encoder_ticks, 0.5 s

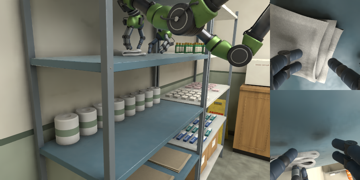R joints -2 22 108 23 -83 -142, 629 -59 1269, 4 70 -72, -98 17 11, 56, tips 0 -38 146, 12 36 146, -12 36 146. L joints -11 51 70 43 -112 105, 700 31 1286, 7 1 -100, -25 -97 -2, 42, tips 0 30 145, 12 -29 147, -12 -29 146. Torso joints 838. Camera 137 831 1281, 56 -80 -21, -82 -57 1
2021,2303,3271,2313,1107,437,56,0,-38,146,12,36,146,-12,36,146,1920,2625,2840,2532,770,3239,42,0,30,145,12,-29,147,-12,-29,146,838

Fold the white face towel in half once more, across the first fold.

2022,2303,3271,2313,1107,436,56,0,-37,146,12,36,146,-12,36,146,1898,2616,2842,2477,767,3235,42,0,30,145,12,-29,147,-12,-29,146,838
